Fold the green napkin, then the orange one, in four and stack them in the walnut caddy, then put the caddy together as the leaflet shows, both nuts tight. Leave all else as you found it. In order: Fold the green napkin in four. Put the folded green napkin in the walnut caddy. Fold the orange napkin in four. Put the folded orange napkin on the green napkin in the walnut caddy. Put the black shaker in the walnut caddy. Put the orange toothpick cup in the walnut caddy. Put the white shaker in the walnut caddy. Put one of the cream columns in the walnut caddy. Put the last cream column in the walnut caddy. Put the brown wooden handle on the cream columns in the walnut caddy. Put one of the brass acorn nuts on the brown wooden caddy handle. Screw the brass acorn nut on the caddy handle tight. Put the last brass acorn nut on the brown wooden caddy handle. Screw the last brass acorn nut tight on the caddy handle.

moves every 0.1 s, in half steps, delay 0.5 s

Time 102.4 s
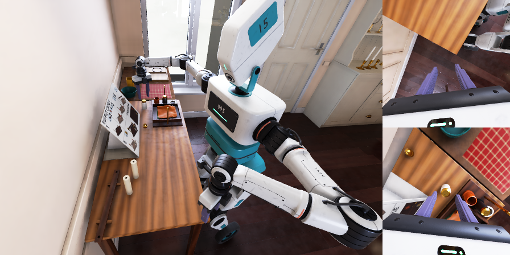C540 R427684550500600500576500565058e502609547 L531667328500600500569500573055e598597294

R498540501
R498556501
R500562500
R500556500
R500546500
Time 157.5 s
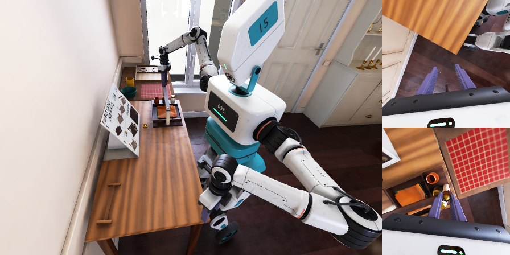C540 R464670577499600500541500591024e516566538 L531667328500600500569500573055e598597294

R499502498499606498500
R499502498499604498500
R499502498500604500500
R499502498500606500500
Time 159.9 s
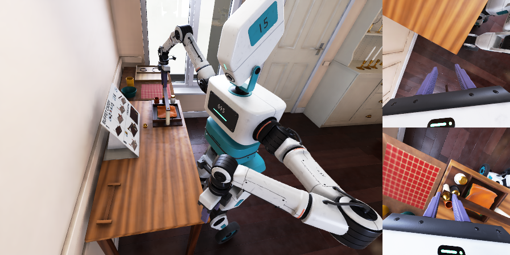C540 R463671577500600500554500416036e497561525 L531667328500600500569500573055e598597294

R500500500500396500500
R500500500500396500500
R501500502500398500500
R502500499500398500500
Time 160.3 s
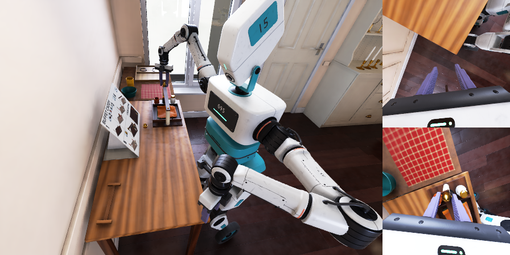C540 R463671577500600500598500478036e504562530 L531667328500600500569500573055e598597294

R500500500500396500500
R500500500500396500500
R500500500500398500500
R500500500500398500500
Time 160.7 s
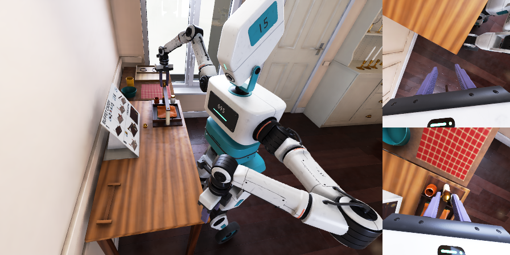C540 R463671577500600500584500554036e512564535 L531667328500600500569500573055e598597294

R500500500500396500500
R500502500500396500500
R500502500499398498500
R500500500500398500500
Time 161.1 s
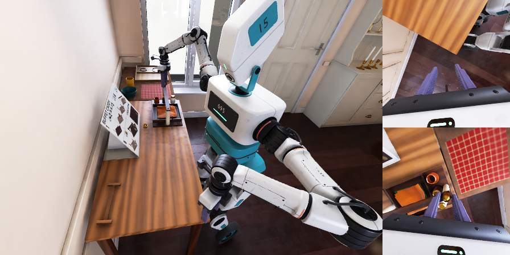C540 R463671577500600500531500595036e518567540 L531667328500600500569500573055e598597294

R500500500500396500500
R502500499500396500500
R500500500500396500500
R500500500500396500500
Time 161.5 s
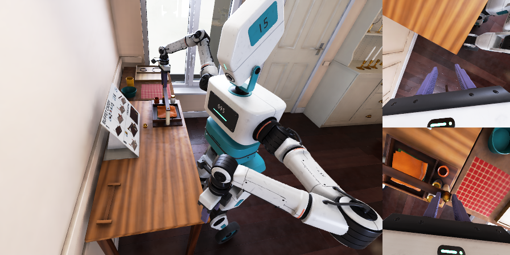C540 R463671577499600500446500584036e523572544 L531667328500600500569500573055e598597294

R500500500500398500500
R500500500500404500500
R500500500500440500500
hold
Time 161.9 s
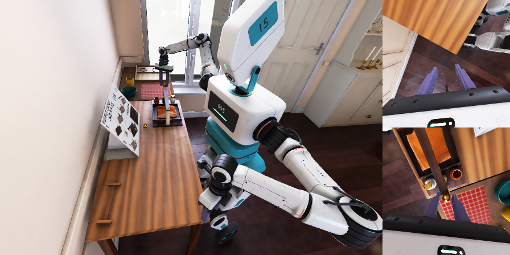C540 R463671577499600500402500522036e527576547 L531667328500600500569500573055e598597294

R500500500502498499500
R500500500500500500464
R500500500500500500500
hold
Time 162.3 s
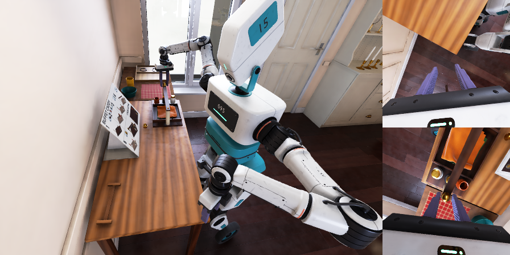C540 R463671577499600500414499448036e530580549 L531667328500600500569500573055e598597294

hold
hold
hold
hold
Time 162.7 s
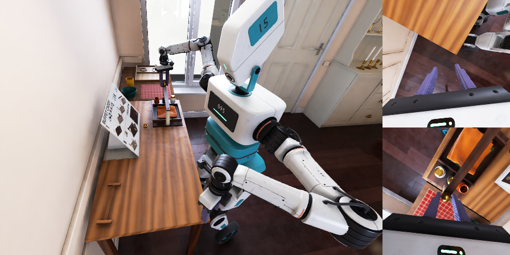C540 R463671577500600500420500441036e530581549 L531667328500600500569500573055e598597294

hold
R500500500500544500500
R500500500500586500500
R500500500500602500500
R500500500500602500500
R500500500500602500500
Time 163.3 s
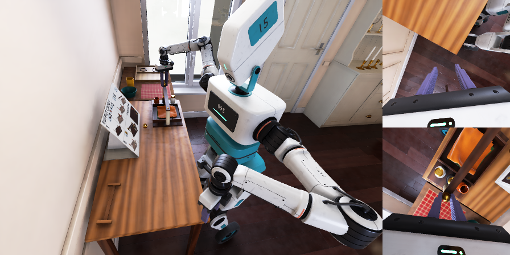C540 R463671577500600500420500441024e530581549 L531667328500600500569500573055e598597294

R500500500500602500500
R500500500500604500500
R500500500500604500500
R500500500500602500500
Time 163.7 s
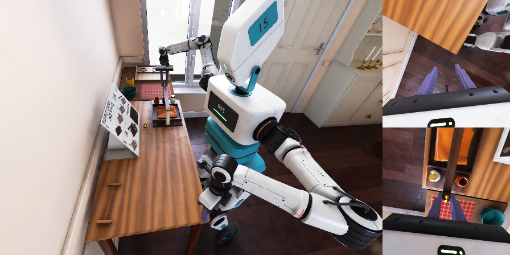C540 R463671577500600500402500478024e528578548 L531667328500600500569500573055e598597294

R500500500500602500500
R500500500500602500500
R500500500500602500500
R500500500500602500500
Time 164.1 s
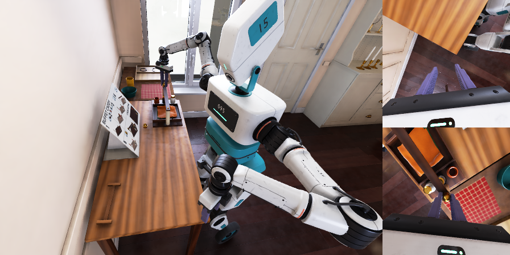C540 R463671577500600500421500561024e525573545 L531667328500600500569500573055e598597294

R500500500500604500500
R499500498500604500500
R499500498500602500500
R499500498500602500500
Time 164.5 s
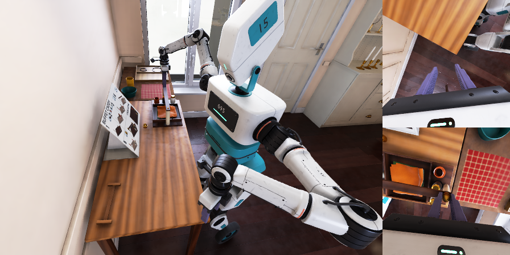C540 R463671577500600500486500599024e520569542 L531667328500600500569500573055e598597294

R499500498500602500500
R499500498500602500500
R499500498500602500500
R499500498500602500500
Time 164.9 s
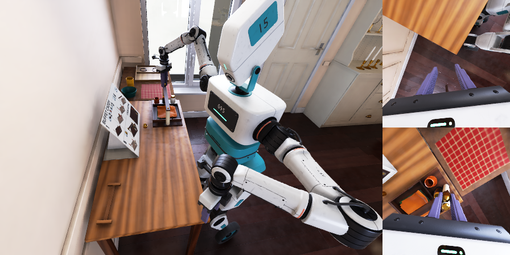C540 R463671577500600500560500580024e515565538 L531667328500600500569500573055e598597294

R499500498500602500500
R499500498500602500500
R499500498500602500500
R499500498500602500500
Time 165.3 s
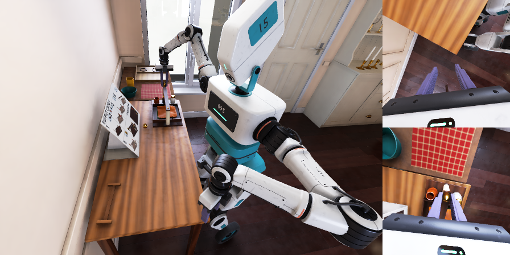C540 R463671577500600500599500515024e509562533 L531667328500600500569500573055e598597294

R499500498500602500500
R499500498500602500500
R497500499500596500515
R497500499500560500512
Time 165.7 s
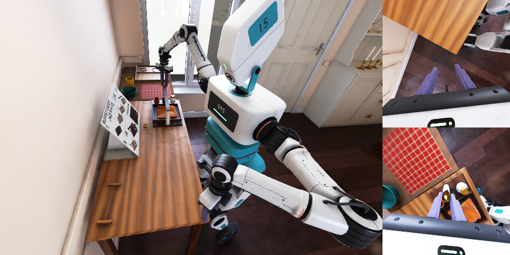C540 R464671577500600500581500442024e501561527 L531667328500600500569500573055e598597294

hold
R497500499498502501500
hold
hold
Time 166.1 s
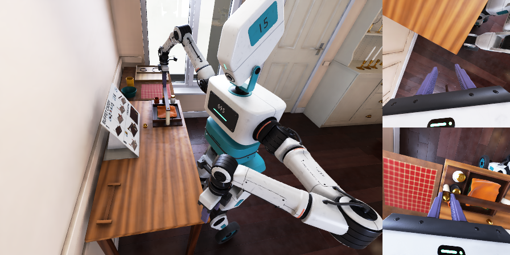C540 R464671577500600500517500401024e494562522 L531667328500600500569500573055e598597294

R503500501502492499500
R502500499502456499500
R500500500500418500500
R500500500500400500500
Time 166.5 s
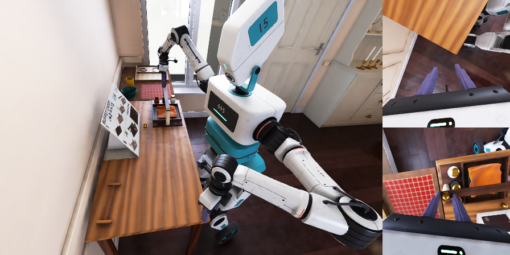C540 R463671577499600500490500401036e491563520 L531667328500600500569500573055e598597294

R500500500500396500500
R500500500500396500500
R501500502500396500500
R500500500500396500500
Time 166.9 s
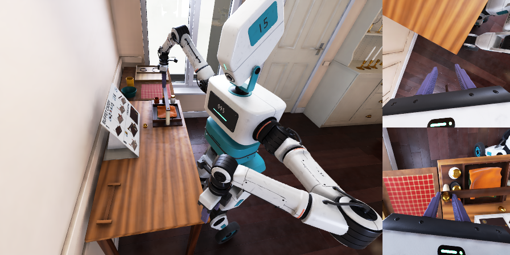C540 R463671577500600500504500400036e493562521 L531667328500600500569500573055e598597294

R500500500500398500500
R500500500500398500500
R500500500500396500500
R500500500500396500500
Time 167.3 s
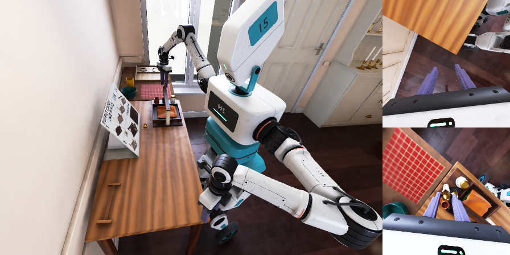C540 R463671577500600500573500431036e500561527 L531667328500600500569500573055e598597294

R500500500500398500500
R500500500498398501500
R500500500498396501500
R501500502500396500500
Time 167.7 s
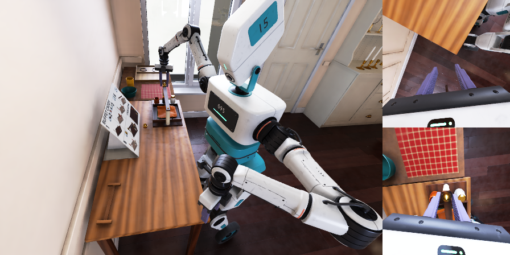C540 R463671577500600500600500503036e507562532 L531667328500600500569500573055e598597294

R502500499500398500500
R499500498500398500500
R500502500500396500500
R500502500500396500500
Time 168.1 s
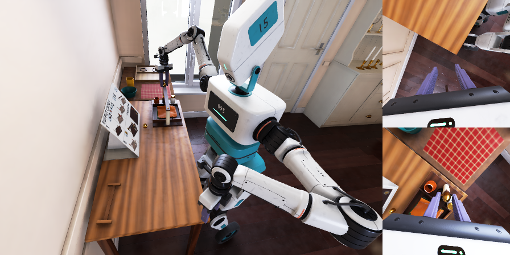C540 R463671577500600500569500573036e514565537 L531667328500600500569500573055e598597294

R500500500500398500500
R500500500500398500500
R500500500500396500500
R500500500500396500500
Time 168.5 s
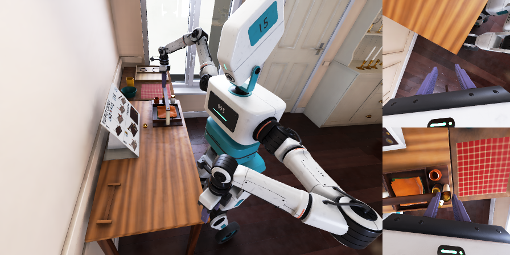C540 R463671577500600500497500600036e520569542 L531667328500600500569500573055e598597294

R500500500500398500500
R500500500500398500500
R500500500499396498500
R500500500499396498500
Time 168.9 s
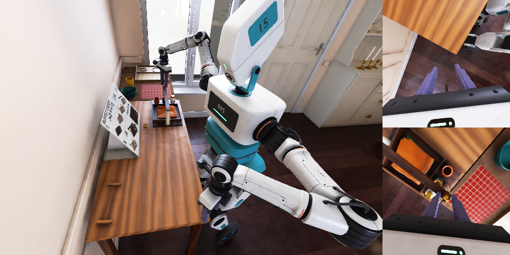C540 R463671577500600500428500569036e525573545 L531667328500600500569500573055e598597294

R500500500500404500500
R502500499500440500500
R501500502500478500500
hold
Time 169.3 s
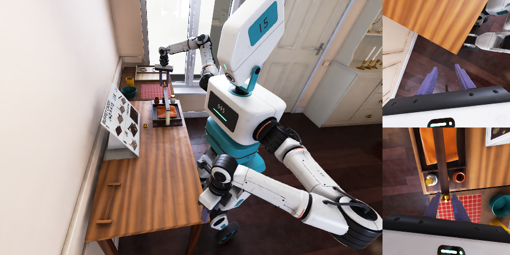C540 R463671577499600500400499498036e528578548 L531667328500600500569500573055e598597294

R500500500500502500464
hold
R500500500500500500500
hold
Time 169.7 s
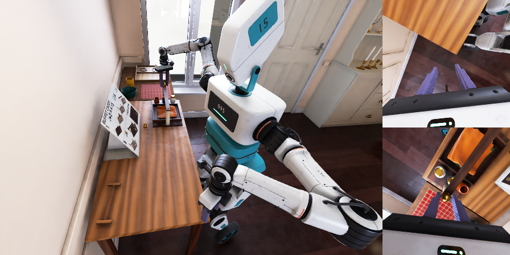C540 R463671577500600500422500438036e530581549 L531667328500600500569500573055e598597294

hold
hold
hold
hold
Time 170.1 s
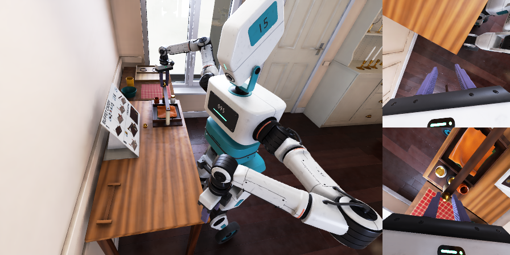C540 R463671577500600500423500437036e530581549 L531667328500600500569500573055e598597294

R500500500500544500500
R500502500500588500500
R500502500500602500500
R500502500500604500500
R499502498500604500500
R499500498500604500500
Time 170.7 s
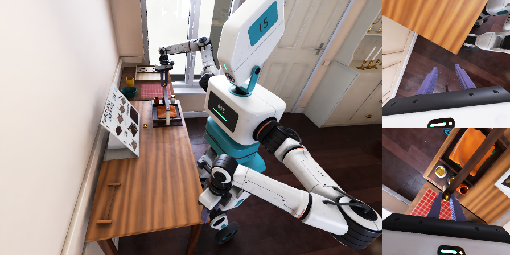C540 R463671577500600500420500440024e530581549 L531667328500600500569500573055e598597294

R499500498500604500500
R499500498500604500500
R500500500500604500500
R499502498500602500500
